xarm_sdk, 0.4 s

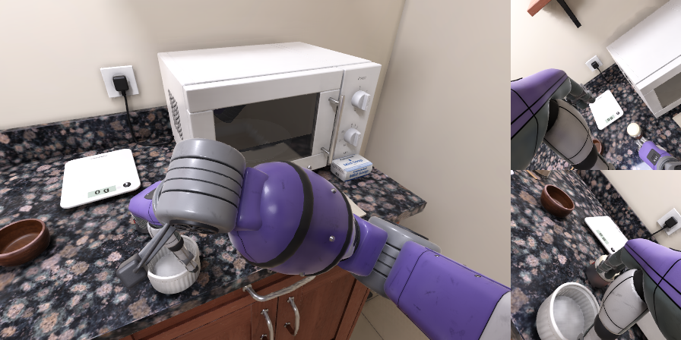R 481 -29 87, 18 -7 -98, 90 42 14, 96, tips 15 -12 123, 21 106 124, 4 106 125, -13 107 122. L 419 -27 528, 0 0 -100, -100 0 0, 96, tips 15 12 123, 21 -106 124, 4 -106 125, -13 -107 122. Camera 170 -37 411, 75 -35 -56, -42 -91 0
right.set_servo_cartesian([480.7, -29.4, 87.5, 172.0, 8.0, 113.9])
right.set_gripper_position(850)
right.move_thumb(15.0, -12.0, 123.1)
right.move_index(21.1, 105.7, 124.2)
right.move_middle(4.0, 106.2, 125.3)
right.move_ring(-12.5, 106.7, 121.6)
left.set_servo_cartesian([419.3, -26.7, 528.3, 180.0, 0.0, -90.0])
left.set_gripper_position(850)
left.move_thumb(15.1, 12.0, 123.1)
left.move_index(21.1, -105.7, 124.2)
left.move_middle(4.0, -106.2, 125.3)
left.move_ring(-12.5, -106.9, 121.5)

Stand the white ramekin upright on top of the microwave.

right.set_servo_cartesian([481.1, -28.5, 76.1, 172.0, 7.9, 114.0])
right.move_thumb(14.9, -11.9, 123.1)
